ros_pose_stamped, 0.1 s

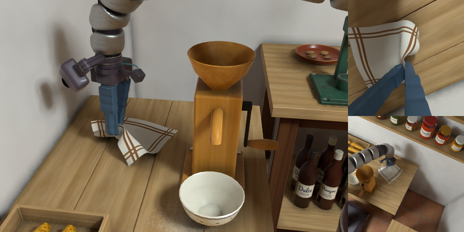R 674 -266 879, 2 7 -100, 28 96 8, 2. Camera 395 496 1413, 13 -84 -53, -99 -14 -1
pose: {position: {x: 0.6736, y: -0.2658, z: 0.8793}, orientation: {x: 0.141, y: 0.989, z: 0.039, w: 0.005}}
gripper: {position: 0.0022}

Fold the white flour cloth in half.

pose: {position: {x: 0.6737, y: -0.2660, z: 0.8792}, orientation: {x: 0.141, y: 0.989, z: 0.038, w: 0.005}}
gripper: {position: 0.0002}
